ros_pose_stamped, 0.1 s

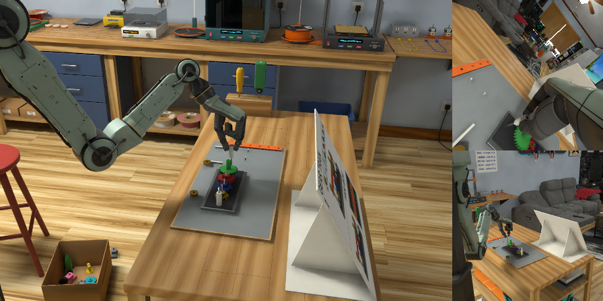R 646 -59 119, -6 -18 -98, 80 -60 6, 1, tips 20 41 149, 21 70 151, 8 54 78, -13 51 69. Base. Camera -8 -1076 740, 47 75 -47, 85 -52 1
pose: {position: {x: 0.6464, y: -0.0594, z: 0.1186}, orientation: {x: 0.892, y: 0.442, z: -0.068, w: 0.068}}
gripper: {position: 0.0015}
thumb: {thumb_x: 0.0196, thumb_y: 0.0411, thumb_z: 0.1489}
index: {index_x: 0.0213, index_y: 0.0697, index_z: 0.1509}
middle: {middle_x: 0.0080, middle_y: 0.0537, middle_z: 0.0779}
ring: {ring_x: -0.0133, ring_y: 0.0505, ring_z: 0.0690}
base: {forward: 0.0000, left: 0.0000, turn_left: 0.000}

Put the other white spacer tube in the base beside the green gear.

pose: {position: {x: 0.6460, y: -0.0593, z: 0.1152}, orientation: {x: 0.892, y: 0.442, z: -0.068, w: 0.068}}
gripper: {position: 0.0000}
thumb: {thumb_x: 0.0201, thumb_y: 0.0479, thumb_z: 0.1469}
index: {index_x: 0.0222, index_y: 0.0624, index_z: 0.1485}
middle: {middle_x: 0.0080, middle_y: 0.0535, middle_z: 0.0781}
ring: {ring_x: -0.0132, ring_y: 0.0502, ring_z: 0.0695}
base: {forward: -0.0003, left: 0.0000, turn_left: 0.000}
